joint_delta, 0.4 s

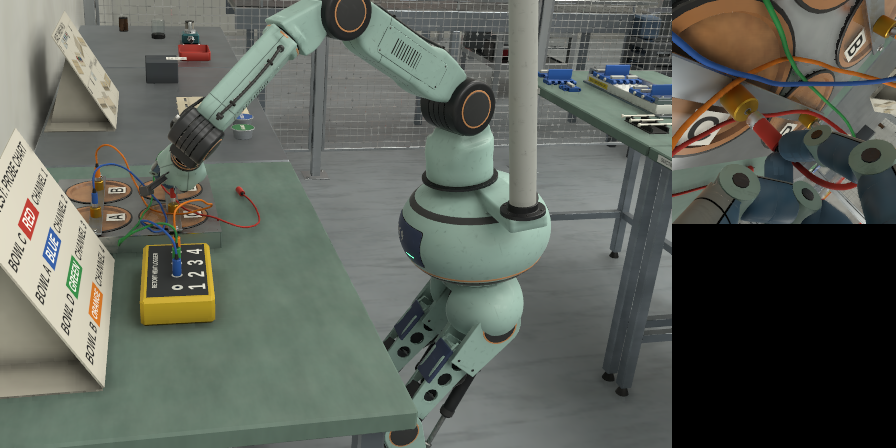R joints -20 43 80 -56 73 129, 567 13 107, 13 -76 -63, 12 -62 77, 13, tips 0 29 101, 8 1 142, -7 0 141. Torso joints 266. Base. Camera 641 1574 689, -24 -89 -39, -97 24 5

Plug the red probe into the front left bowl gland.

R500514494499497506503t500500501i483497490m516497491 B500500500
